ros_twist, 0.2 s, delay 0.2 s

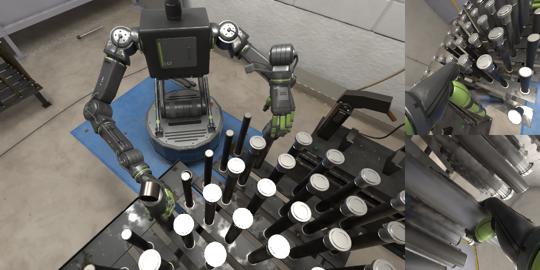R 729 -104 259, 100 -8 -6, 8 100 -4, 27, tips 16 25 123, 21 69 124, 4 64 123, -12 63 120, -26 76 109. L 471 307 366, 0 0 -100, -100 0 0, 96, tips 15 12 123, 21 -106 124, 4 -106 125, -13 -107 122, -28 -104 102. Camera 912 14 963, -56 7 -82, 11 99 0

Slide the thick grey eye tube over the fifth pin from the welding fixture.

right_twist: {linear: {x: 0.000, y: 0.000, z: -0.056}, angular: {x: 0.00, y: 0.00, z: 0.00}}
right_gripper: {position: 0.011}
right_thumb: {thumb_x: 0.000, thumb_y: 0.000, thumb_z: 0.000}
right_index: {index_x: 0.000, index_y: 0.000, index_z: 0.000}
right_middle: {middle_x: 0.000, middle_y: 0.000, middle_z: 0.000}
right_ring: {ring_x: 0.000, ring_y: 0.000, ring_z: 0.000}
right_little: {little_x: 0.000, little_y: 0.000, little_z: 0.000}
left_twist: {linear: {x: 0.000, y: 0.000, z: 0.000}, angular: {x: 0.00, y: 0.00, z: 0.00}}
left_gripper: {position: 0.096}
left_thumb: {thumb_x: 0.000, thumb_y: 0.000, thumb_z: 0.000}
left_index: {index_x: 0.000, index_y: 0.000, index_z: 0.000}
left_middle: {middle_x: 0.000, middle_y: 0.000, middle_z: 0.000}
left_ring: {ring_x: 0.000, ring_y: 0.000, ring_z: 0.000}
left_little: {little_x: 0.000, little_y: 0.000, little_z: 0.000}
